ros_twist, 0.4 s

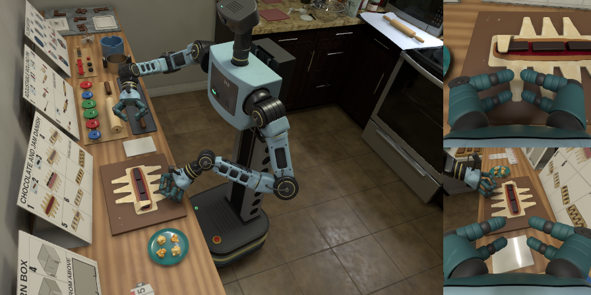R 459 -129 166, 31 81 -50, 93 -36 0, 29, tips 19 -23 109, 19 23 109, -19 23 109, -19 -23 109. L 461 167 30, 76 -13 -63, -17 -98 0, 7, tips 19 12 108, 19 -12 108, -19 -15 108, -19 14 109. Base. Camera 759 940 1076, -42 -59 -69, -86 51 8

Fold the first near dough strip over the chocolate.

right_twist: {linear: {x: 0.000, y: 0.000, z: 0.000}, angular: {x: 0.00, y: 0.00, z: 0.00}}
right_gripper: {position: 0.029}
right_thumb: {thumb_x: 0.000, thumb_y: 0.000, thumb_z: 0.000}
right_index: {index_x: 0.000, index_y: 0.000, index_z: 0.000}
right_middle: {middle_x: 0.000, middle_y: 0.000, middle_z: 0.000}
right_ring: {ring_x: 0.000, ring_y: 0.000, ring_z: 0.000}
left_twist: {linear: {x: 0.013, y: -0.001, z: 0.034}, angular: {x: 0.04, y: 0.29, z: 0.02}}
left_gripper: {position: 0.002}
left_thumb: {thumb_x: 0.000, thumb_y: -0.007, thumb_z: -0.002}
left_index: {index_x: 0.000, index_y: 0.006, index_z: -0.002}
left_middle: {middle_x: 0.000, middle_y: 0.003, middle_z: -0.001}
left_ring: {ring_x: 0.000, ring_y: -0.004, ring_z: -0.003}
cmd_vel: {linear: {x: 0.000, y: 0.000}, angular: {z: 0.000}}
